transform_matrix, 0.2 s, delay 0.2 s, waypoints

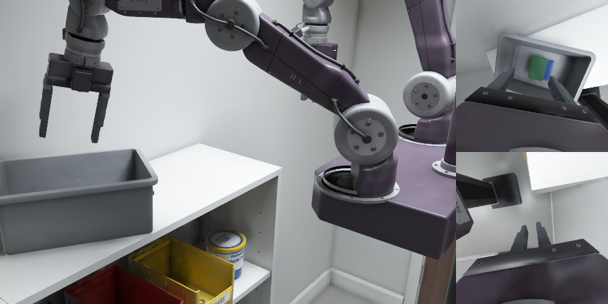R 378 -193 183, 0 0 -100, 100 6 0, 22. L 542 452 196, 21 12 -97, -49 -84 -21, 85. Camera -267 994 499, 58 -74 -34, -78 -62 3
right matrix: -0.062 0.998 0.002 0.378 0.998 0.062 0.003 -0.193 0.003 0.002 -1.000 0.183; gripper: 0.022
left matrix: 0.845 -0.490 0.213 0.542 -0.521 -0.845 0.122 0.452 0.120 -0.215 -0.969 0.196; gripper: 0.085

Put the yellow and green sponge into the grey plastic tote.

done
